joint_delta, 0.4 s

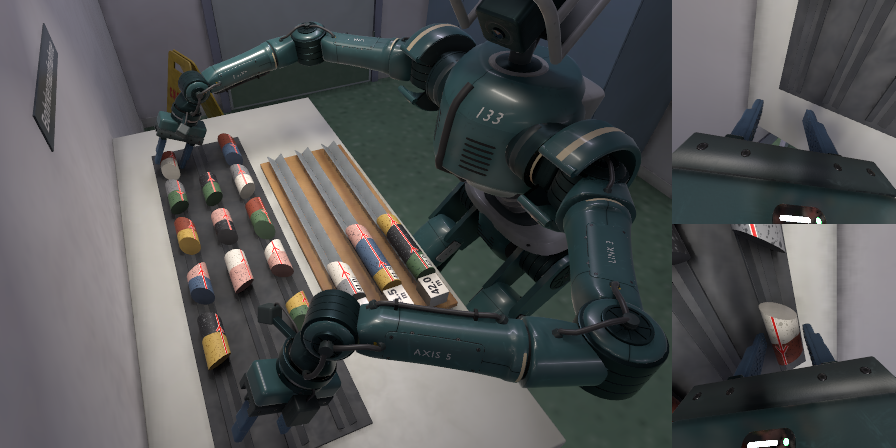R joints 88 53 -99 59 -89 51 -83, 648 -456 32, 48 0 -88, 88 0 48, 51. L joints 95 53 -93 85 77 -66 -55, 620 322 115, 49 -1 -87, -87 0 -49, 56. Torso joints 302. Base. Camera 623 591 732, -27 -66 -70, -92 39 -1

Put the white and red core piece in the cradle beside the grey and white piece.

R494494501491501495496500 B500500500
